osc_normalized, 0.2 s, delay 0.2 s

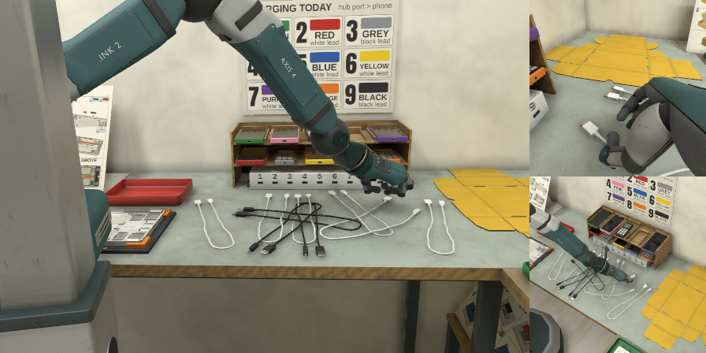R 290 -662 852, 55 -23 -80, -38 -93 0, 10, tips 18 29 106, 18 65 108, 6 43 74. Base. Camera -589 -264 1178, 95 -14 -29, -15 -99 -3

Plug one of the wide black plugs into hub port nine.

[0.002, 0.002, 0.000, 0.000, 0.000, 0.000, 0.78, 0.000, 0.000, 0.000, 0.000, 0.000, 0.000, 0.000, 0.000, 0.000, 0.000, 0.000, 0.000]
